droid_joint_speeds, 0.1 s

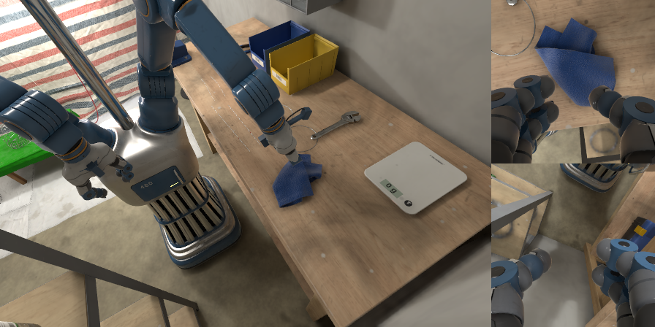R joints -33 15 -2 114 -19 62 -72, 360 -40 196, 1 0 -100, -39 92 0, 40, tips 0 -32 116, 16 31 118, -15 30 117. L joints -9 27 -29 91 151 -55 -7, 491 395 150, 4 31 -95, 99 -11 1, 30, tips 0 27 116, 15 -26 117, -15 -26 117. Torso joints 160. Camera 825 170 642, -58 18 -80, 47 87 -14

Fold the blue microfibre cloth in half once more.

[0.00, 0.00, 0.00, 0.00, 0.00, 0.00, 0.00, 0.65, 0.000, 0.000, 0.000, 0.000, 0.000, 0.000, 0.000, 0.000, 0.000, 1.10, 0.17, 0.75, -0.78, 0.58, -0.52, -0.77, 0.74, 0.000, 0.000, 0.000, 0.000, 0.000, 0.000, 0.000, 0.000, 0.000, -0.001]
